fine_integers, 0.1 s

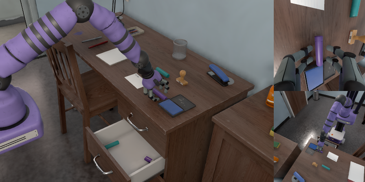R 713 -98 365, 46 0 -89, 89 0 46, 36, tips 18 -25 146, 18 27 146, -18 27 147, -18 -26 147. Camera 0 -923 1159, 47 66 -58, 82 -57 1
71301,-9844,36543,19544,19520,4823,3594,1849,-2518,14639,1842,2676,14644,-1842,2676,14669,-1842,-2622,14670

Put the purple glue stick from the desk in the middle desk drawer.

71408,-9794,36152,19541,19515,4828,3805,1844,-2795,14691,1842,2646,14637,-1842,2668,14674,-1842,-2731,14626
